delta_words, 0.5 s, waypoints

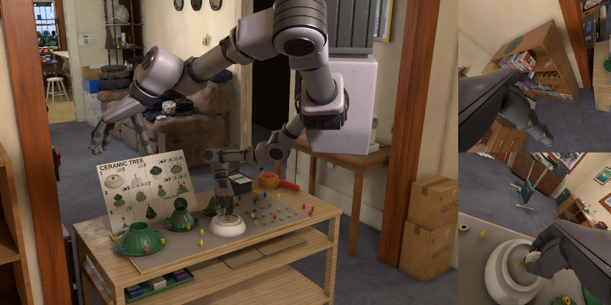R -7 832 1755, 0 100 0, 22 0 -98, 19, tips 15 29 125, 22 62 125, 5 63 125, -11 40 66, -27 38 59. L -245 321 1016, 0 100 0, 98 0 -21, 96, tips 15 12 123, 26 -105 124, 5 -106 125, -16 -106 122, -40 -102 103. Base. Camera 1788, 0 31 95, 100 0 0

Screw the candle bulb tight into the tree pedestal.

R away 1 cw 29 close 16t501510497i500495499m500495497r500500495l500500495 L right 0 B500500500
